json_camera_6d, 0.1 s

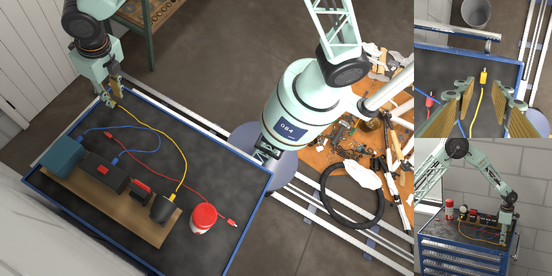R -329 -144 927, -11 43 90, 48 -77 42, 37. Camera 1825, 12 -42 -90
{"arm": {"position": [-0.329, -0.144, 0.927], "rotation": [-0.872, -0.475, 0.118, 0.477, -0.770, 0.424], "gripper": 0.037}}

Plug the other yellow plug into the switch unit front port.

{"arm": {"position": [-0.333, -0.134, 0.947], "rotation": [-0.871, -0.480, 0.108, 0.477, -0.771, 0.422], "gripper": 0.026}}
